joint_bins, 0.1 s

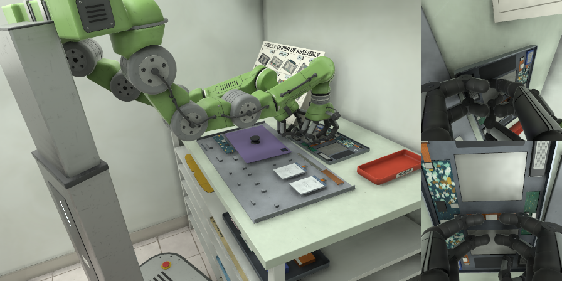R joints 18 24 48 33 132 132 -43, 597 -364 3, 0 0 -100, -92 39 0, 20, tips 18 -18 130, 18 19 130, -18 11 130, -18 -11 130. L joints -43 50 0 54 156 87 -15, 597 -291 19, 36 -36 -86, 75 -44 50, 0, tips 0 0 146, 18 -11 108, -18 -11 108, -18 11 108. Torso joints 639. Base. Camera -306 -848 540, 58 68 -45, 72 -68 -12

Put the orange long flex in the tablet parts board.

128 128 128 128 128 129 128 37 128 128 128 128 127 127 128 128 128 128 128 128 128 128 128 128 128 128 128 0 128 128 128 128 128 128 128 128 128 128 128 128 128 128 128 128
